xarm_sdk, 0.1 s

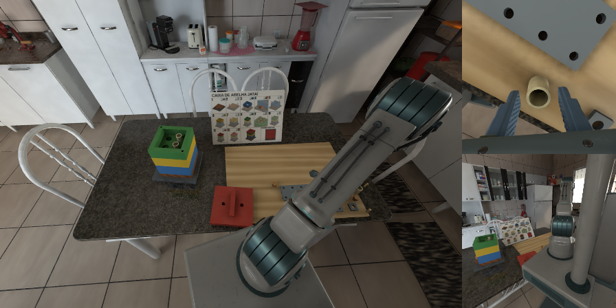R 204 -358 54, 0 0 -100, 37 -93 0, 44. Base. Camera -4 125 838, 60 -21 -77, -33 -95 0
arm.set_servo_cartesian([203.6, -357.9, 53.9, -179.8, -0.1, 21.8])
arm.set_gripper_position(340)
base.move(0.0, 0.0, 0.0)

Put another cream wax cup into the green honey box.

arm.set_servo_cartesian([203.9, -357.0, 42.8, -179.9, 0.0, 21.8])
base.move(0.0, -0.1, 0.0)
